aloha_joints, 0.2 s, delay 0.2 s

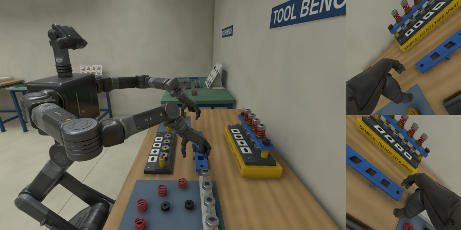R joints 86 38 -85 87 57 -64 50, 609 -163 927, -1 0 -100, 100 10 -1, 68, tips 15 5 124, 24 88 126, 6 89 125, -10 40 66, -21 39 60. L joints 85 47 -82 93 59 -66 47, 590 227 941, -1 0 -100, -100 6 0, 68, tips 15 -6 125, 24 -88 126, 6 -88 125, -10 -40 66, -21 -39 59. Torso joints 279. Base. Camera 591 -853 1359, -9 93 -35, 100 8 -4
[1.477, 0.824, -1.427, 1.627, 1.021, -1.145, 0.825, 0.71, 0.015, -0.006, 0.125, 0.024, -0.088, 0.126, 0.006, -0.088, 0.125, -0.010, -0.040, 0.066, -0.021, -0.039, 0.059, 1.496, 0.655, -1.489, 1.524, 0.996, -1.124, 0.877, 0.71, 0.015, 0.005, 0.124, 0.024, 0.088, 0.126, 0.006, 0.089, 0.125, -0.010, 0.040, 0.066, -0.021, 0.039, 0.060, 0.279, 0.000, 0.000, 0.000]

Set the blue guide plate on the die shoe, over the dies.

[1.442, 0.577, -1.449, 1.405, 0.909, -1.142, 0.939, 0.71, 0.015, -0.006, 0.125, 0.024, -0.088, 0.126, 0.006, -0.088, 0.125, -0.010, -0.040, 0.066, -0.021, -0.040, 0.059, 1.475, 0.572, -1.507, 1.377, 0.950, -1.097, 0.926, 0.71, 0.015, 0.005, 0.124, 0.024, 0.089, 0.126, 0.006, 0.089, 0.125, -0.010, 0.040, 0.065, -0.021, 0.039, 0.060, 0.279, 0.000, 0.000, 0.000]
